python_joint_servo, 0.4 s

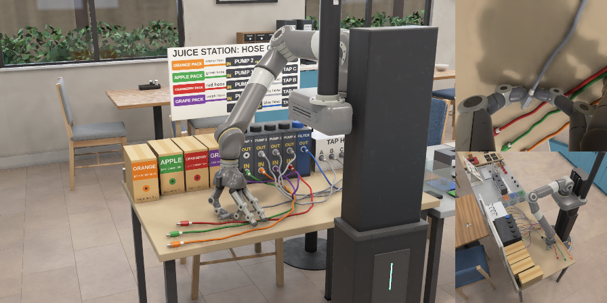R joints -3 86 42 112 -113 44 -113, 317 315 803, -10 7 -99, -80 -60 4, 10, tips 0 -19 157, 30 124 157, 0 14 159, -30 124 158. Torso joints 980. Base. Camera -1181 764 1508, 92 -28 -29, -30 -96 -2
arm.servo_j([-0.047, 1.493, 0.737, 1.954, -1.977, 0.774, -1.966])
arm.gripper.move(0.010)
arm.move_thumb(0.000, -0.019, 0.157)
arm.move_index(0.030, 0.124, 0.157)
arm.move_middle(0.000, 0.014, 0.159)
arm.move_ring(-0.030, 0.124, 0.158)
torso.move(0.980)
base.move(0.000, 0.000, 0.000)

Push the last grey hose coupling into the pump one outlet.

arm.servo_j([-0.047, 1.495, 0.737, 1.952, -1.974, 0.773, -1.968])
arm.gripper.move(0.000)
arm.move_thumb(0.000, -0.003, 0.148)
arm.move_index(0.030, 0.114, 0.165)
arm.move_middle(0.000, -0.011, 0.143)
arm.move_ring(-0.030, 0.110, 0.169)
